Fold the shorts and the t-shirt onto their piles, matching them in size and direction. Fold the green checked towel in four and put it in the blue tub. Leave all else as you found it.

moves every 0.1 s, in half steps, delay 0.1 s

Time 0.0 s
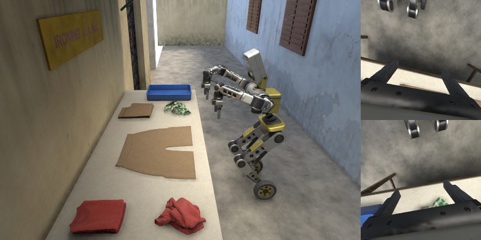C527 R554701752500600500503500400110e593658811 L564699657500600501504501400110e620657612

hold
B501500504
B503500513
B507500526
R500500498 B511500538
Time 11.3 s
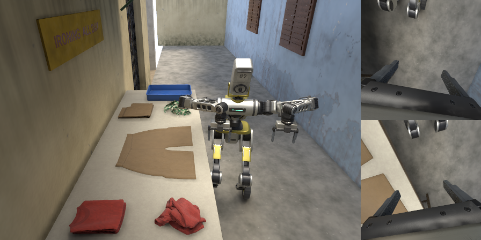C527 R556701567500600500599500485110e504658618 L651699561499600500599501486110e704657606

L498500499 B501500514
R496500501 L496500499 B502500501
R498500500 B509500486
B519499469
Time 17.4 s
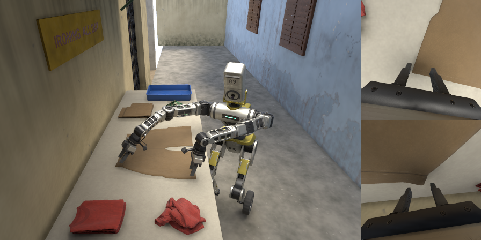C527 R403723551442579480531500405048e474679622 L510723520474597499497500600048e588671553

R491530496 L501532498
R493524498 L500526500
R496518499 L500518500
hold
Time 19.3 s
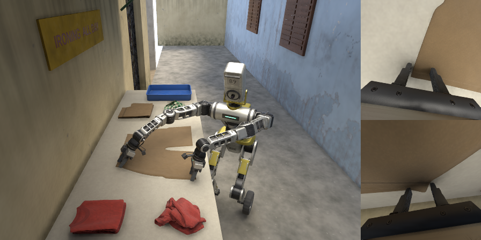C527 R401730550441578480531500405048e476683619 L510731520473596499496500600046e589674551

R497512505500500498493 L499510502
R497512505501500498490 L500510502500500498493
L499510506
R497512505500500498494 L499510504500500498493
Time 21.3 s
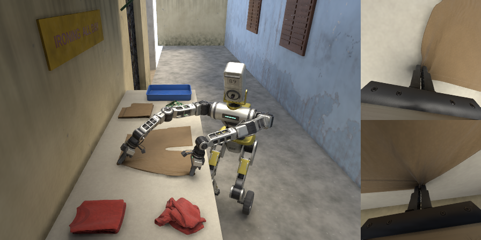C527 R400730555442579480531499405004e472682625 L509730525474597499496500600005e591670551

R499468513500502498500 L502446516
R500462516497502497500 L501436522
R498458519495500497500 L501432529
R498458519497500497500 L502432533
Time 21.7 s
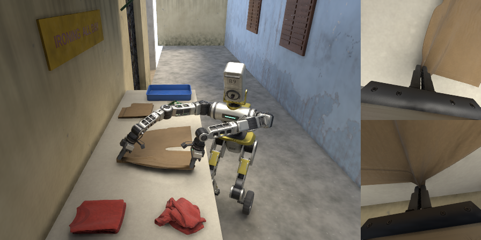C527 R400722558444580479531496405004e470678630 L509716530474597499496500600004e592662552

R499460521497502495500 L502434534500500500500
R499462523495502495500 L501436537500500502500
R498464525495502497500 L500436541
R498464527495502497500 L501440547499500502500e513456520
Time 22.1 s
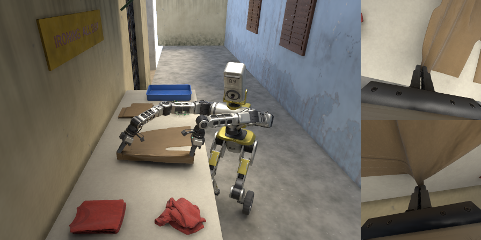C527 R400713563446581477529492405004e469674636 L510702538473596499496500600004e594653555

R500466527495502497500 L502444549499500504500e513456520
R499468531495502497500 L502446551501500504500e513462520
R499470531495502497500 L502446553
R500470533495502497500 L501448555500500502500
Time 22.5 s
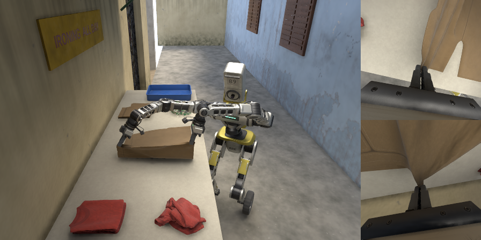C527 R400706570448581474528488405004e467672644 L510689550471596499496500600004e597644560

R500470533495502497500 L501450557501500504500
R500472533496502499500 L501452557501500506500
R500472533496502501500 L502452559503502505500
R500472535496502501500 L500454562505502505500
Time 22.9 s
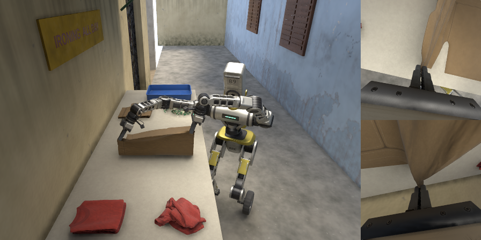C527 R400700577448581472526484405004e466671652 L510678563467594500497499600004e599638564

R500474535496502501500 L500456562505502505500
R500474535497502503500 L501456564504502507500
R501478537497502503500 L501460565504502507500
R500482541496502501500e502498541 L502468567506502507500
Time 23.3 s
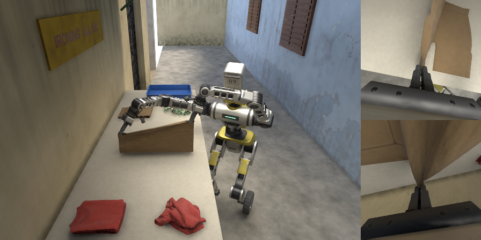C527 R400694585447579471525482405004e466671660 L510669577462593504498495600004e601633569

R498486542494502501500 L501476572506502507500
R500492543495502503500 L502486576508504506500
R501498545497500505500 L502498578510504506500e508484517
R500504543497498505500 L502506576510504506500
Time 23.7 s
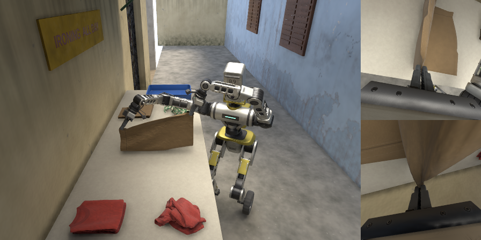C527 R400692595445577468525479405004e466673670 L510666594458590510501490599004e603629573

R500506543497498505500 L501512574510506506500
R499510539498498507500 L502518567510506506500
R500512533 L502520559508504506500
R500510527499500502500 L501516545505502505500
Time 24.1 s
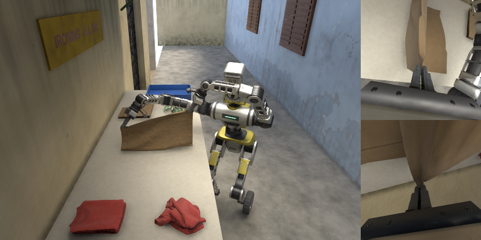C527 R400694603442574466527478406004e468678680 L511669609454587517505484599004e603628575

R500508518499500502500 L502512533505502503500
L502506516
R499502502 L501502504
hold
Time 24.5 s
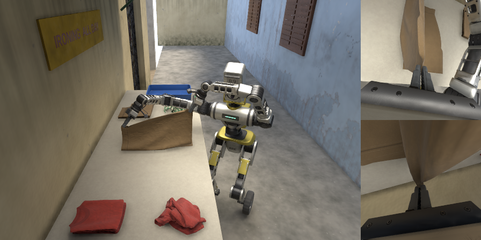C527 R400695606442573465527478406004e468680682 L511671613453586519506482598004e603628575

hold
hold
hold
hold
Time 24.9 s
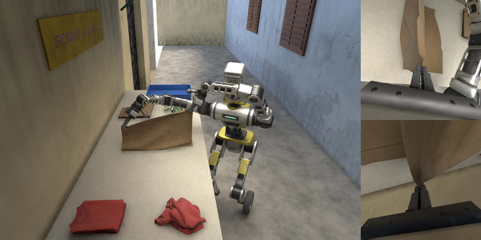C527 R400695606442573466527478406004e468680682 L511671613453586519506482598004e603628575

hold
hold
hold
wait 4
R499500494 L501498498 B499500499
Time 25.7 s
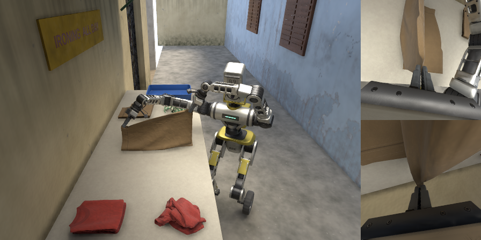C527 R400695606442573466527478406004e468680682 L511671613453586519506482598004e603628575

R500500490 L501498494 B498500497
R499500486500498500500 L500500490500498500500 B497500495
R497500480 L497500486 B495500492
R496500474500498500500 L496500483500498500500 B493500489
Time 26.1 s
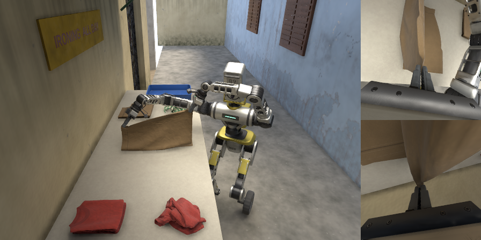C527 R400695607441574466526478406004e469678683 L510671613454586519507482598004e603628576

R496498466499496502500 L497500478500498500500 B492500487
R496500458500496502500 L497498472500496500500 B491500485
R496500450500496500500 L496498468500494500500 B490500482
R495500444500494500500 L495500464500494500500 B489500480
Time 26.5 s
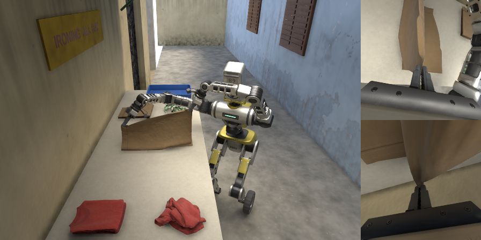C527 R399695610441573467525478406004e471676685 L510671615454586520508482598004e602629577

R495500437500494500500 L495500462500494500500 B488500480
R497498427498494500500 L496500458500494500500 B487501479
R498498422498492500500 L497498453500492500500 B487501478
R498500422500492502500 L497498453500492500500 B487500477
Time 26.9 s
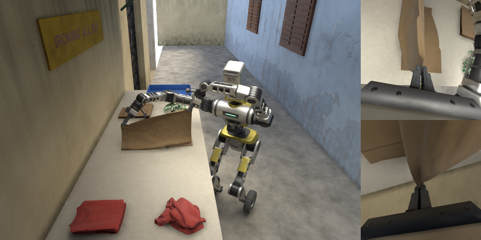C527 R399695612440573467524477406004e473673686 L509671616454586521510482598004e601630577

R496500423500492502500e496482431 L495500454500492500500 B487500477
R495500421500490500500e499484426 L495500454500492500500 B487500478
R497498420500490500500e500492424 L499498453500492500500 B487500479
R499500420500492500500e504494423 L499498453500492500500 B488500480
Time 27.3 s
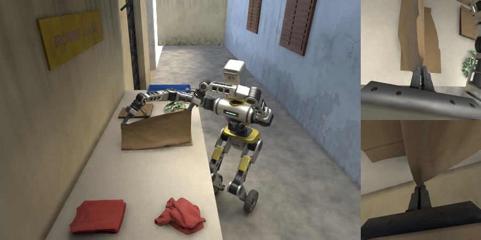C527 R398695614441574468524478405004e479669683 L509671617454586521510482598004e601631579

R498500424499492502500 L499500455500492500500 B489500481
R499500428499492502500 L500500459500492500500 B490500482
R501500436500494500500 L499500463500492500500 B491501484
R502498440500494500500 L500500467500494500500 B492501487
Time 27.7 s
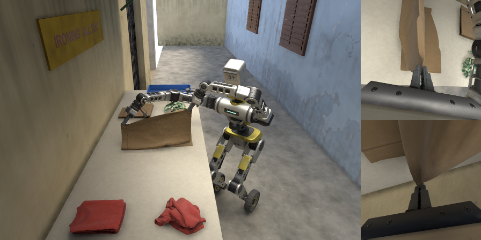C527 R398695613440573467524477406004e485669677 L509671616454586520509482598004e601632579

R503500444500494500500 L503498468500494500500 B493500489
R501500454500494502500 L502498475500494500500 B495500491
R500500467500496502500 L502500483500496500500 B497500494
R502500473500498500500 L505500486500496500500
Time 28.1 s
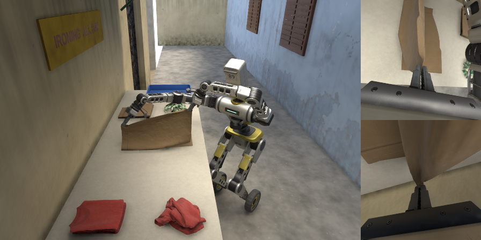C527 R399695610441573466526478406004e490670667 L510671615454586520508482598004e602633579

R505502478500498500500 L506500490e510494500
R504500485 L504498493
R501498494
R501500496500498500500
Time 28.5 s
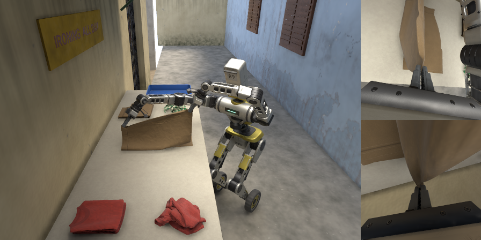C527 R400695606441573466527478406004e493670661 L511671613454586519507482598004e603632579

L500500500
hold
hold
hold
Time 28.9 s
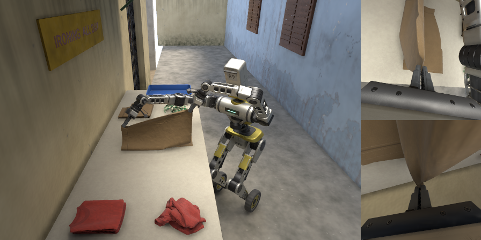C527 R400695606442573465527478406004e493670660 L510671613454586519507482598004e603632579

hold
hold
hold
hold
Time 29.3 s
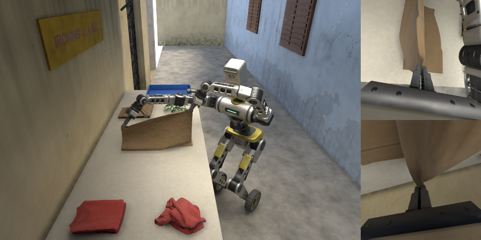C527 R400695606441573465527478406004e493670660 L510671613454586519507482598004e603632579

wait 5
Le497506495
Le489520482
Le483532471
L500500500e480538470
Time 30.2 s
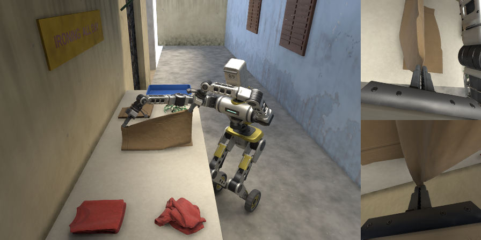C527 R400695606442573465527478406004e494670659 L510671613454587519507482598004e602634577

Le479540474
Le478544477
Re499500504 Le476544479
R499502504 L499504506e479532489
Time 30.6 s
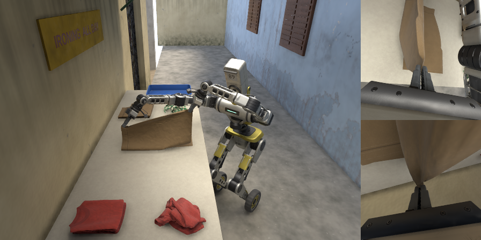C527 R400695606442573465527478406004e494670660 L510671613454586519507482598004e596645570

R498504511 L500508518501500498500
R500510518502502500500 L502516533
R501514522501504498500 L502524541503502495500
R500518527501504498500 L500530549502502493500
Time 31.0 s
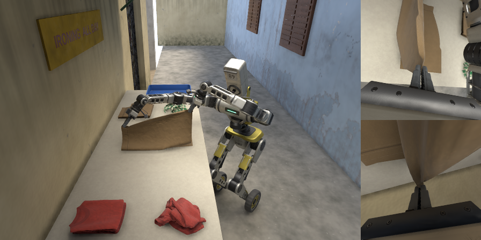C527 R400697610441574467526478406004e490670669 L510675619455587520507481598004e593647571

R499522531503502497500 L501536553504500493500
R499524531503502497500 L501538555504500493500
R499524529504504499500 L501540553504502493500
R499524529504504499500 L501542553504502493500
